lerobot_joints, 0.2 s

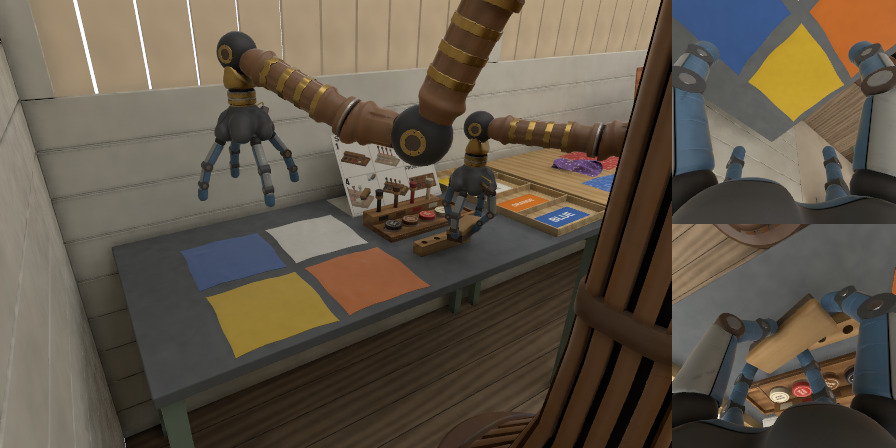R joints -13 -8 -11 98 -2 -90 4, 435 -70 97, 1 0 -100, 94 34 1, 47, tips 0 -26 179, 73 1 179, -1 41 184, -75 1 179. L joints 25 16 7 99 -2 -114 57, 558 526 298, 0 0 -100, 0 -100 0, 195, tips 0 110 179, 110 0 179, 0 -110 179, -110 0 179. Torso joints 693. Base. Camera -364 844 640, 78 -46 -42, -51 -86 -1
{"right_j1.pos": -13.5, "right_j2.pos": -8.4, "right_j3.pos": -10.6, "right_j4.pos": 98.3, "right_j5.pos": -1.8, "right_j6.pos": -89.5, "right_j7.pos": 3.9, "right_grip.pos": 24, "right_thumb_x.pos": 0.0, "right_thumb_y.pos": -25.8, "right_thumb_z.pos": 179.3, "right_index_x.pos": 73.3, "right_index_y.pos": 1.0, "right_index_z.pos": 178.9, "right_middle_x.pos": -0.7, "right_middle_y.pos": 41.2, "right_middle_z.pos": 184.3, "right_ring_x.pos": -74.5, "right_ring_y.pos": 1.5, "right_ring_z.pos": 178.9, "left_j1.pos": 25.0, "left_j2.pos": 15.7, "left_j3.pos": 7.1, "left_j4.pos": 98.7, "left_j5.pos": -2.0, "left_j6.pos": -114.2, "left_j7.pos": 57.3, "left_grip.pos": 100, "left_thumb_x.pos": 0.0, "left_thumb_y.pos": 109.8, "left_thumb_z.pos": 178.8, "left_index_x.pos": 109.9, "left_index_y.pos": 0.0, "left_index_z.pos": 178.8, "left_middle_x.pos": 0.0, "left_middle_y.pos": -109.9, "left_middle_z.pos": 178.8, "left_ring_x.pos": -109.8, "left_ring_y.pos": 0.0, "left_ring_z.pos": 178.8, "t1.pos": 692.9, "forward.pos": 0.0, "left.pos": 0.0, "turn_left.pos": 0.0}

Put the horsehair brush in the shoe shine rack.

{"right_j1.pos": -12.8, "right_j2.pos": -7.7, "right_j3.pos": -8.1, "right_j4.pos": 97.6, "right_j5.pos": -1.2, "right_j6.pos": -89.6, "right_j7.pos": -6.4, "right_grip.pos": 17, "right_thumb_x.pos": 0.0, "right_thumb_y.pos": -18.0, "right_thumb_z.pos": 175.8, "right_index_x.pos": 67.5, "right_index_y.pos": -0.3, "right_index_z.pos": 178.8, "right_middle_x.pos": -0.7, "right_middle_y.pos": 34.0, "right_middle_z.pos": 182.7, "right_ring_x.pos": -68.1, "right_ring_y.pos": -0.1, "right_ring_z.pos": 178.8, "left_j1.pos": 25.0, "left_j2.pos": 15.7, "left_j3.pos": 7.1, "left_j4.pos": 98.7, "left_j5.pos": -2.0, "left_j6.pos": -114.2, "left_j7.pos": 57.2, "left_grip.pos": 100, "left_thumb_x.pos": 0.0, "left_thumb_y.pos": 109.8, "left_thumb_z.pos": 178.8, "left_index_x.pos": 109.9, "left_index_y.pos": 0.0, "left_index_z.pos": 178.8, "left_middle_x.pos": 0.0, "left_middle_y.pos": -109.9, "left_middle_z.pos": 178.8, "left_ring_x.pos": -109.8, "left_ring_y.pos": 0.0, "left_ring_z.pos": 178.8, "t1.pos": 693.0, "forward.pos": 0.1, "left.pos": 0.0, "turn_left.pos": 0.0}
